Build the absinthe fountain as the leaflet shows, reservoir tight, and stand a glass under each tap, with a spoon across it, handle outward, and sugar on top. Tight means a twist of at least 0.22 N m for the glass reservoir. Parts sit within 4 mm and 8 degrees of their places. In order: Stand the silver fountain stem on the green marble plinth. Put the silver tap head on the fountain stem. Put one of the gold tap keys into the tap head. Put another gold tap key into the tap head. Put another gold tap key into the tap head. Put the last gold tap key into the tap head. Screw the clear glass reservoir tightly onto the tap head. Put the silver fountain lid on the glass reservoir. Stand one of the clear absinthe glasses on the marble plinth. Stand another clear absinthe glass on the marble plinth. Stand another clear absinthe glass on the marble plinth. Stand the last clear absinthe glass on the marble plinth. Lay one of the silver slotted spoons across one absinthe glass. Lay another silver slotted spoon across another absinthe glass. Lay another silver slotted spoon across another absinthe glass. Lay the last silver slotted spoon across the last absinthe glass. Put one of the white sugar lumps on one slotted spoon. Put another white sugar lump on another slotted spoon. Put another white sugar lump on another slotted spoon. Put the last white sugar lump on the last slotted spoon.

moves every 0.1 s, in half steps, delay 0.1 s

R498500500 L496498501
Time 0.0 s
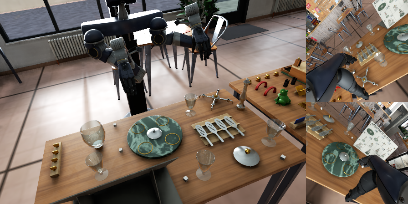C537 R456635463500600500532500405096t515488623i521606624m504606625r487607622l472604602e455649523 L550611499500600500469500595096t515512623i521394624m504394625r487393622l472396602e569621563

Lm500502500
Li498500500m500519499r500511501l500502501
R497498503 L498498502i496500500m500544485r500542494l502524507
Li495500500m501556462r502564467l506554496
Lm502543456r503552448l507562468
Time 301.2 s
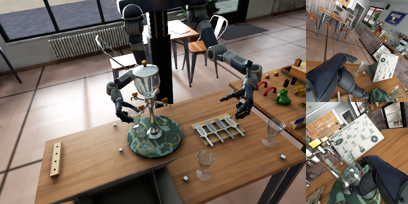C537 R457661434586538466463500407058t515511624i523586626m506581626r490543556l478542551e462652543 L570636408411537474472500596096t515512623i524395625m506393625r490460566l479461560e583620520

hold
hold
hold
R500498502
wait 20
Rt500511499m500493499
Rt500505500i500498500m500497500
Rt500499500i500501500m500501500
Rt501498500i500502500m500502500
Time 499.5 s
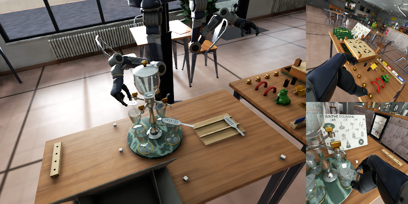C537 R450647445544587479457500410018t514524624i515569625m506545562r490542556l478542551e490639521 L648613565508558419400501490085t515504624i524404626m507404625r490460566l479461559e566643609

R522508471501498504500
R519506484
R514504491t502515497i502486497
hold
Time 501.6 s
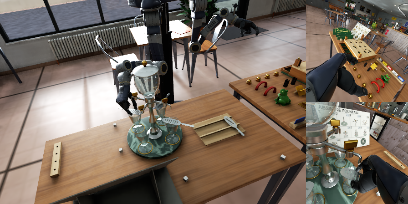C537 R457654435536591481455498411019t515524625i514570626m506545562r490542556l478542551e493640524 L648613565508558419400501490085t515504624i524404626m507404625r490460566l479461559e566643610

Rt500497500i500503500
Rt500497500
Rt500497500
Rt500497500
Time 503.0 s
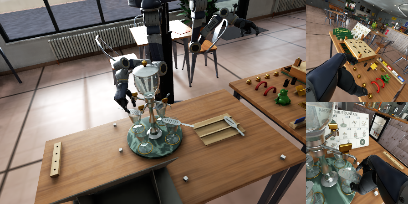C537 R454650437537591480456499410026t514518624i514574626m506545562r490542556l478542551e492640521 L648613565508558419400501490085t515504624i524404626m507404625r490460566l479461559e566643610

R482486559495500487500t501502500m500499508r501497504l501498506
R492490569496500489500m500499507r500499505l500499504
R508492568496496491500m500500505l500500503
R523494560497490495500r500500504l500500502
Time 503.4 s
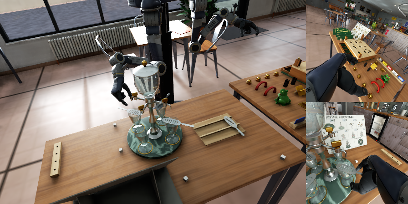C537 R451646447544587477455499411024t515520624i515574626m506543570r490540560l478540555e491641525 L648613565508558419400501490085t515504624i524404626m507404625r490460566l479461559e566643610

R539496549498482498500r500500502
R553498536498474502500r500500502
R557496529499470504500m500500501r500500502l500500501
R559496528499468504500
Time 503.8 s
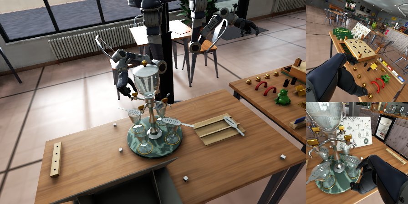C537 R459645460549585481467498406023t515520624i515574626m506543573r490540565l478540558e492643535 L648613565508558419400501490085t515504624i524404626m507404625r490460566l479461559e566643609

R561494526501468504500
R560494524501468506500l501499501
R561494526499468506500
R559496526499468504500
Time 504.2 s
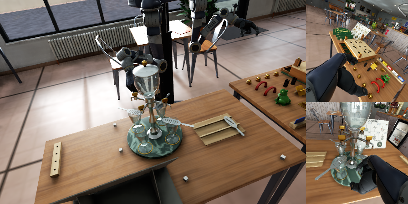C537 R472644465548587493490497401023t515520624i515574626m506543574r490540566l478540559e492643541 L648613565508558419400501490085t515504624i524404626m507404625r490460566l479461559e566643609

R558498524499468504500
R560496522499468504500
R560496524501468506500
R561496526501468506500
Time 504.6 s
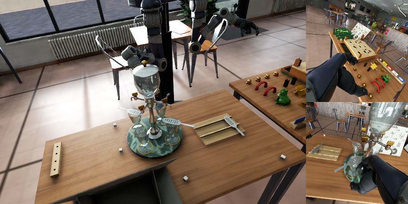C537 R485644471545589503514496401023t515520624i515574626m506543574r490540566l479539560e492643546 L648613565508558419400501490085t515504624i524404626m507404625r490460566l479461559e566643609

R561496526499468504500
R559496526499468504500
R559496526499468506500
R562498522499468504500
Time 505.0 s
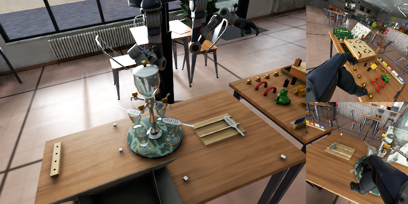C537 R499643477538591513538498407023t515520624i515574626m506543574r490540566l479539560e492643548 L648613565508558419400501490085t515504624i524404626m507404625r490460566l479461559e566643609

R565500517501468504500
R568500512501468504500
R572502503500468502500
R574506494502468500500
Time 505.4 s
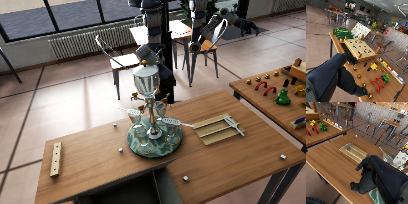C537 R513643480530593522559500419023t515520624i515574626m506543574r490540566l479539560e491643547 L648613565508558419400501490085t515504624i524404626m507404625r490460566l479461559e566643609

R577510486502468498500
R577514479502468498500
R579516477502468498500
R577516479501468496500
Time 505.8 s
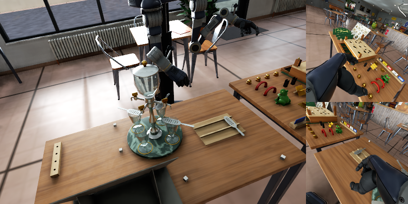C537 R529646478524592530577501436023t515520624i515574626m506543574r490540566l479539560e493643539 L648613565508557419400501490085t515504624i524404626m507404625r490460566l479461559e566643609

R574520482502468498500
R568522485500468498500
R559526489500468498500
R551532497502470498500
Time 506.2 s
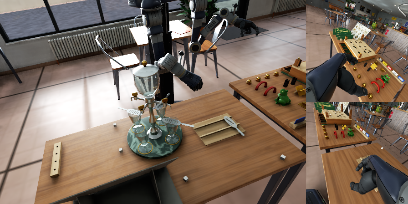C537 R546650474517591537591501458023t515520624i515574626m506543574r490540566l479539560e498641528 L648613565508558419400501490085t515504624i524404626m507404625r490460566l479461559e566643610

R545534501502470498500
R541536501502468500500
R539536502502468500500
R540538504500468500500
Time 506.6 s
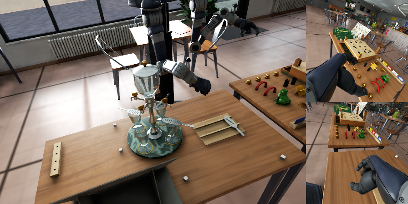C537 R556658473508591542598501481023t515520624i515574626m506543574r490540566l479539560e502638521 L648613565508557419400501490085t515504624i524404626m507404625r490460566l479461559e566643610

R542538503500468500500
R542536503502468500500
R542536503502470498500
R542538503502470498500
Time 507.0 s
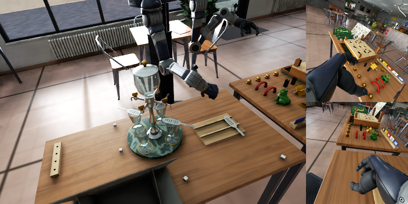C537 R565666474497590544600501506023t515520624i515574626m506543574r490540566l479539560e507634514 L648613565508557419400501490085t515504624i524404626m507404625r490460566l479461559e566643610

R540536504502470500500
R537532502500472500500
R527524502500480498500
R515514503500488498500
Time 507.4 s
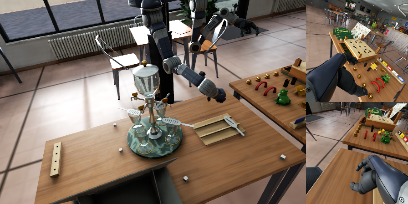C537 R573675474487589544596500528023t515520624i515574626m506543574r490540566l479539560e515627505 L648613565508558419400501490085t515504624i524404626m507404625r490460566l479461559e566643610

hold
R500500502
hold
R498498500500500500500
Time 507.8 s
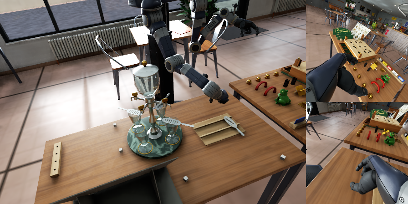C537 R575677474485589543594499533023t515520624i515574626m506543574r490540566l479539560e517624503 L648613565508557419400501490085t515504624i524404626m507404625r490460566l479461559e566643610

R498498500
hold
B501500500
B507497500
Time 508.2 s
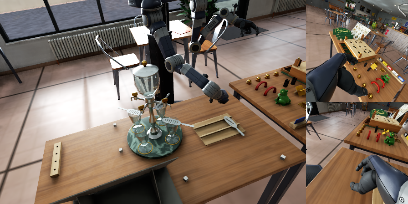C537 R575677474485589543594500533023t515520624i515574626m506543574r490540566l479539560e517624503 L648613565508557419400501490085t515504624i524404626m507404625r490460566l479461559e566643610

B518492500
B531487500
B542484500
B548481500
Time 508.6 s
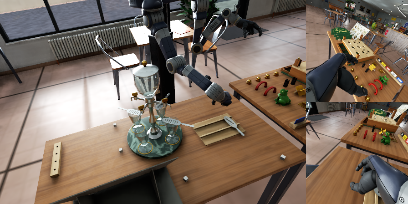C537 R578676465485589542594500533023t515520624i515574626m506543574r490540566l479539560e519624495 L651613557509557418401501490085t515504624i524404626m507404625r490460566l479461559e568643602

B549480500
B546481500
B540484500
B530488499
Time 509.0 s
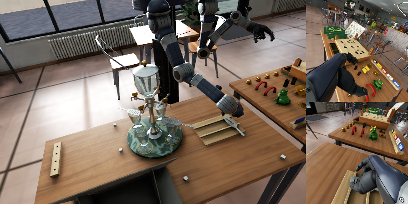C537 R585677445485589543594500533023t515520624i515574626m506543574r490540566l479539560e527624474 L658613536508558419400500490085t515504624i524404626m507404625r490460566l479461559e575643581

B518493499
hold
hold
hold
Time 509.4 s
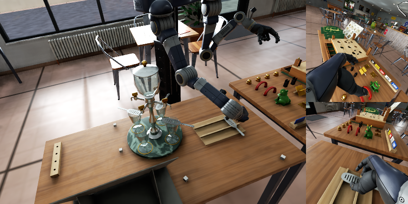C537 R588677436485589543594499533023t515520624i515574626m506543574r490540566l479539560e529624465 L661613527508558419400501490085t515504624i524404626m507404625r490460566l479461559e578643572

hold
hold
hold
hold
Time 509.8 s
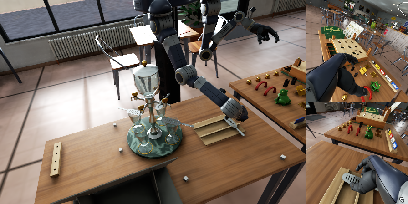C537 R588676437485589543594500533023t515520624i515574626m506543574r490540566l479539560e529624465 L661613528508557419400500490085t515504624i524404626m507404625r490460566l479461559e578643572

hold
hold
hold
R500508500t500499500i500501499
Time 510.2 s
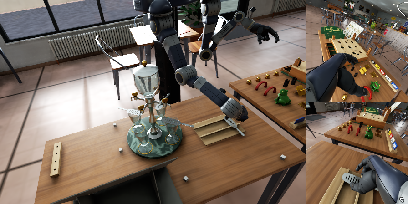C537 R588676437485589543594500533023t515520624i515574626m506543574r490540566l479539560e529624465 L661613528508557419400501490085t515504624i524404626m507404625r490460566l479461559e578643572

R500518500
R498520500i500501500
R498520500t500499500
R498520500
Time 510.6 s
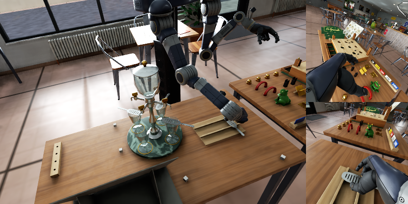C537 R588680436485589543594500533024t515519624i515575625m506543574r490540566l479539560e530623465 L661613528508557419400501490085t515504624i524404626m507404625r490460566l479461559e578643572

R500520500
R500520498
R500518498
R500512500
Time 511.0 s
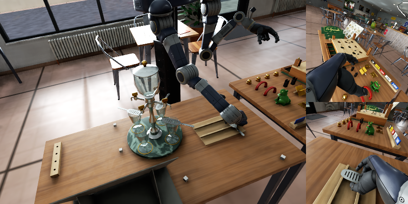C537 R588685436485589543594500533025t515519624i515575626m506543574r490540566l479539560e531621463 L661613528508557419400501490085t515504624i524404626m507404625r490460566l479461559e578643572

hold
hold
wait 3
R498500502
hold
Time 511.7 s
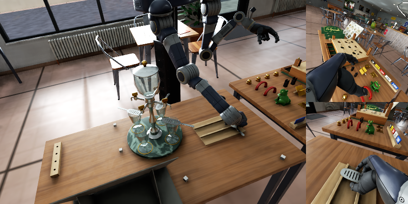C537 R588686436485589543594500533025t515519624i515575626m506543574r490540566l479539560e531620462 L661613528508557419400501490085t515504624i524404626m507404625r490460566l479461559e578643572

hold
hold
Rt500505500i500494500
hold
Rt500505500i500494500
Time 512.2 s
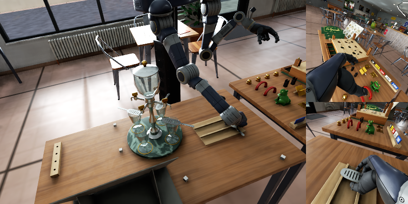C537 R588686436485589543594500533022t515521624i515572626m506543574r490540566l479539560e531620462 L661613528508557419400501490085t515504624i524404626m507404625r490460566l479461559e578643572

Rt500499500i500498500
Rt501505499i501493498m500500499r500500499
Rt501511498i501488497m500500497r500500497l500500498
Rt501515497i501485496
Rt501515497i501487497m500500497r500500497l501500497
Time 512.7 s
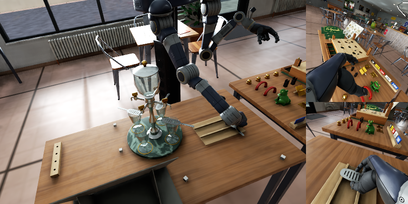C537 R588686436485589543594500533019t515522624i515569625m506543572r490540565l479539559e531620462 L661613528508557419400501490085t515504624i524404626m507404625r490460566l479461559e578643572

Rt501515497i502486497m500500497r500500497l501501497
Rm500500497r500500497
Rm500500497r500500497l500500498
Rm500500497r500500497l500500498
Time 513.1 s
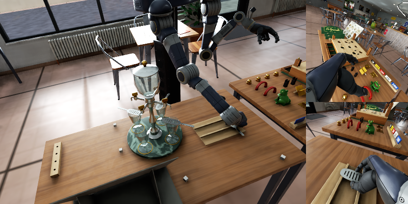C537 R588686436485589543594500533018t515523624i515569625m507543569r490540562l479540555e531620462 L661613528508557419400501490085t515504624i524404626m507404625r490460566l479461559e578643572

hold
Rm500500497r500501497l500501498
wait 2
R498492502m500501498r500501499l500501499
R498486502
R498484502
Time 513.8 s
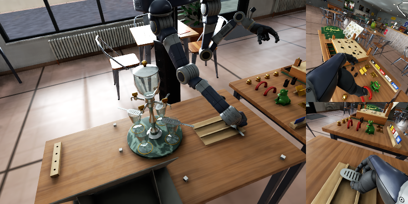C537 R588686436485589543594500533018t515523624i515568625m507544564r490541557l479541552e531621463 L661613528508557419400501490085t515504624i524404626m507404625r490460566l479461559e578643572

R498486502m500501499r499501499l500501499
R498490502
hold
hold
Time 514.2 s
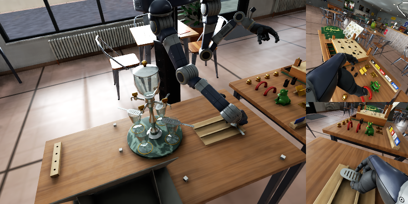C537 R588683436485589543594500533019t515523624i515568625m507545563r490542557l478542551e531622463 L661613528508557419400501490085t515504624i524404626m507404625r490460566l479461559e578643572

hold
R504488507498504500500
R509474514498510498500
R520456524496516499500
R526438533494524499500
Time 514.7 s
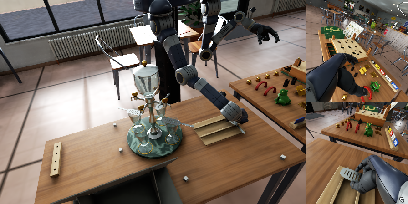C537 R589681437487590542595500530019t515523624i515568625m507545563r490542556l478542551e529625467 L661613528508558419400501490085t515504624i524404626m507404625r490460566l479461559e578643572

R526430544494528499500
R521430549494530499500
R511436553494532499500
R502442557496534499500
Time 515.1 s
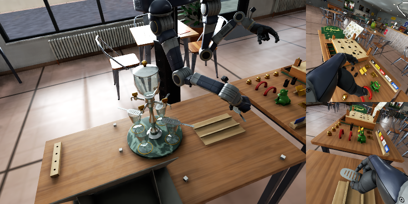C537 R595667445496592539599500510019t515523624i515568625m507545563r490542556l478542551e526633479 L661613528508557419400501490085t515504624i524404626m507404625r490460566l479461559e578643572

R490446559498534498500
R482448559498534500500
R478452560498534500500
R480454561498534500500
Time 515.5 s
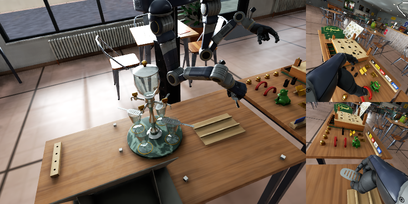C537 R594655458506593536599500484019t515523624i515568625m507545563r490542556l478542551e518640492 L661613528508557419400501490085t515504624i524404626m507404625r490460566l479461559e578643572

R480454561498534500500
R478454560498532500500t501516496i502485496r500501499
R477456556500532500500t501507498i501494498
R480458551500530500500t499493503i498507503m500498512r500498510l501497509
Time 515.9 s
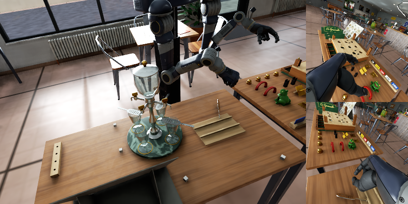C537 R590645471515594531591499460000t516537622i517555622m507545562r490542556l478542551e509643502 L661613528508557419400501490085t515504624i524404626m507404625r490460566l479461559e578643572

R486470538500522502500t499494504i498506504
R489482527500514502500t499496503r500498509
Rt500503501i500498501
R497498505t500506500i501494500
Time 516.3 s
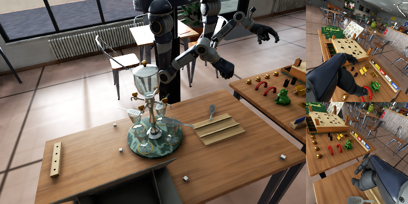C537 R587639479519594528583500444004t515532624i515560626m507543574r490540565l479539559e505643505 L661613528508557419400501490085t515504624i524404626m507404625r490460566l479461559e578643572

Rt500506500i501494500
Rt500506500i501494500
Rt500505500i501495500
Rt500503499
